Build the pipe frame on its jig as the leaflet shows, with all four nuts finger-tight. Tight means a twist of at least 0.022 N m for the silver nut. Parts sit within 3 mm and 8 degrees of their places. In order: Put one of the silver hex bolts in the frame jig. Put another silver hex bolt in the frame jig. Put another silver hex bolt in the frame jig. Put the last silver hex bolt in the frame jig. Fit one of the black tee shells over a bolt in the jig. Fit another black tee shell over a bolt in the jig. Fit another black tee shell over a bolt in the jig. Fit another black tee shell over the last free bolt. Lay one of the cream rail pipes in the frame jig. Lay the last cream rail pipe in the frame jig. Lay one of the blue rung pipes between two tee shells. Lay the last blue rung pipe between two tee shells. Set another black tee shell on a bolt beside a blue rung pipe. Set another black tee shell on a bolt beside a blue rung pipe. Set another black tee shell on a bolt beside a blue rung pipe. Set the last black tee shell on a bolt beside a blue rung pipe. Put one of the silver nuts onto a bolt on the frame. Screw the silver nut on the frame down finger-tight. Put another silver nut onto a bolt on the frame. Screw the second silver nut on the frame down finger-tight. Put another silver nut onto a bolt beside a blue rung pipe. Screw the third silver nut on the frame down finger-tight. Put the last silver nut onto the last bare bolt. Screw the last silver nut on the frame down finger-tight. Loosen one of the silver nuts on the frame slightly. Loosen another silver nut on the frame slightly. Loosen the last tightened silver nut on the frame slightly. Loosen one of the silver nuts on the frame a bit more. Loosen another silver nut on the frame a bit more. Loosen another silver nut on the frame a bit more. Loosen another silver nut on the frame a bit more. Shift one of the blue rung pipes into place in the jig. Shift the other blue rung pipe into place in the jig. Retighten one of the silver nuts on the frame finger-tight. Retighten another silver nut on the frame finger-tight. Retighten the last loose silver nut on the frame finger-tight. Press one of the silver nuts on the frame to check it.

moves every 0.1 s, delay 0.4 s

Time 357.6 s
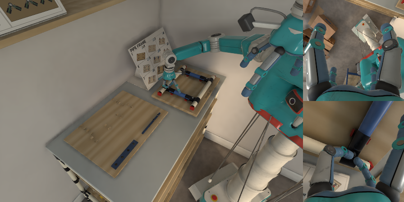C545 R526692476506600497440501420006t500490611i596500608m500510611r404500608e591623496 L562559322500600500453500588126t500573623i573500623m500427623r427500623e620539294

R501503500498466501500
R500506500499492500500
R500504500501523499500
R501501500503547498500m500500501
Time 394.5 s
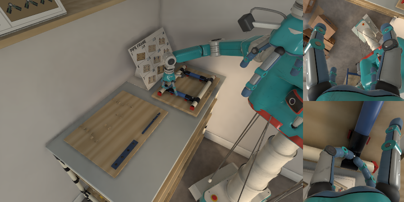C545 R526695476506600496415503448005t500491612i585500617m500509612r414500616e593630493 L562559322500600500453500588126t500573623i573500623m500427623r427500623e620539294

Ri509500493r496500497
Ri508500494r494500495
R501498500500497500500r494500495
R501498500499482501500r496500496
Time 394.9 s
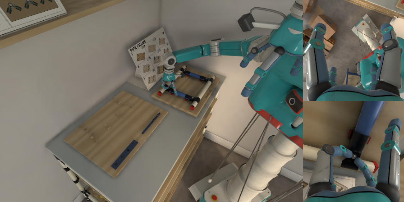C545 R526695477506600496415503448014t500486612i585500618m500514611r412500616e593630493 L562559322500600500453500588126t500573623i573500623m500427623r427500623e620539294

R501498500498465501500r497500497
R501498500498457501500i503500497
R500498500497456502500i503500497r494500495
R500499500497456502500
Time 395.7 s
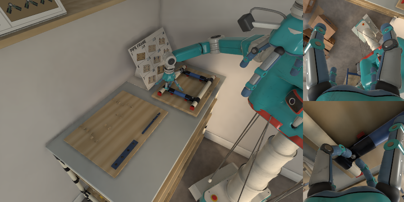C545 R526695476506600496477498403016t500485612i590500614m500515612r405500610e592625495 L562559322500600500453500588126t500573623i573500623m500427623r427500623e620539294

Rr497500498
R501499501500499500500
Rr499500499
Rt500505500i506500494m500496501
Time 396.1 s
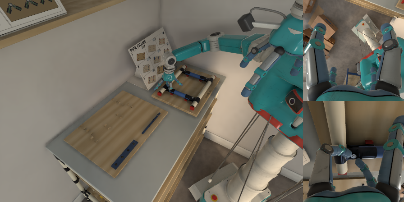C545 R526694476506600496531495405015t500485612i590500614m500514611r405500610e591622496 L562559322500600500453500588126t500573623i573500623m500427623r427500623e620539294

R501500500
Rt500505499m500495500
R501500500500502500500t500505499m500495500
R501500500500504500500t500505500m500496501
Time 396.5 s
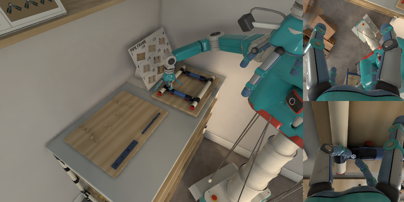C545 R526694476506600496532495405014t500486612i590500614m500513611r404500608e591622496 L562559322500600500453500588126t500573623i573500623m500427623r427500623e620539294

R501500500500504500500t500499500m500496501
R501500500500507499500t500502498m500498499
R501500500501521499500t500506494i502500498m500493494r503500503
R500500500502536499500t500506496i501500499m500497497r504500503
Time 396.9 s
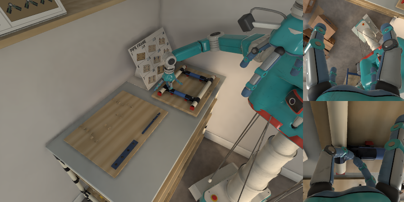C545 R526694476506600496529495404003t500491612i592500612m500508611r404500609e591622496 L562559322500600500453500588126t500573623i573500623m500427623r427500623e620539294

R501500500503542498500t500505497r503500503
R501498499502543498500m500498499
R500498498502543499500t500504498i502500498m500497499r503500502
R500499498502543499500t500505497i502500499m500496498r501500501
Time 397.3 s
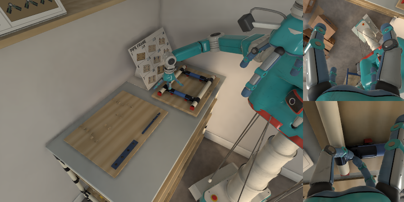C545 R526695477506600496499496400000t500493610i591500613m500504608r406500610e591624496 L562559322500600500453500588126t500573623i573500623m500427623r427500623e620539294

R499498499502543499500r501500501
R499498499502543498500t500506496i502500499m500495497r502500501
R499499499503543498500t500507495m500494496r501500501
R499499499503540499500i499500501m500493496
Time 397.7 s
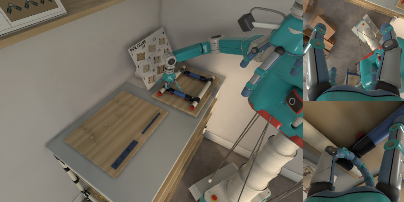C545 R526695477506600496438501422000t500493610i590500614m500504608r409500613e593627495 L562559322500600500453500588126t500573623i573500623m500427623r427500623e620539294

R499499499501525500500t500508495m500493495r502500501e502510495
R499499499500509500500t500509494m500492494r501500501
R499499498t500509493m500491493
Rt500510493i499500500r502500501
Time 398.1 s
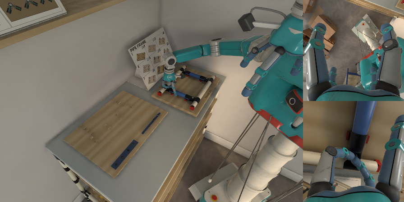C545 R527695477506600497404505474000t500493611i591500613m500503608r409500613e593631493 L562559322500600500453500588126t500573623i573500623m500427623r427500623e620539294

Rm500490492r502500501
R498498498t500506495i501500499m500495495r499500499
R498497498499496500500t500498498i505500496m500504500r494500495
R498495498498477501500t500493500i507500495m500510503r492500494
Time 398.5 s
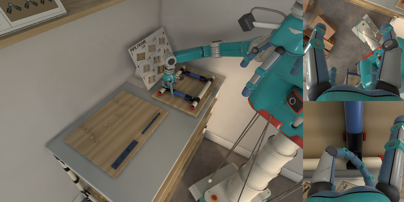C545 R527695477506600497402505482000t500494611i590500614m500503608r411500614e594632492 L562559322500600500453500588126t500573623i573500623m500427623r427500623e620539294

R499494498497455502500t500492500m500511503
R501496500497445502500r496500497
R500497501497444503500
R500498501496444502500
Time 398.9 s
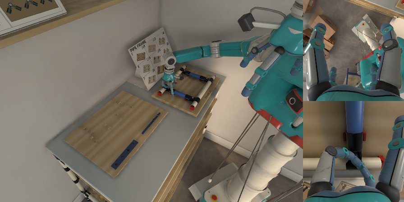C545 R526694476506600496406505467001t500492610i593500611m500506608r408500612e593631493 L562559322500600500453500588126t500573623i573500623m500427623r427500623e620539294

R500499500496444502500
R500500500497445502500
R501500500497448502500
R501500500498468502500
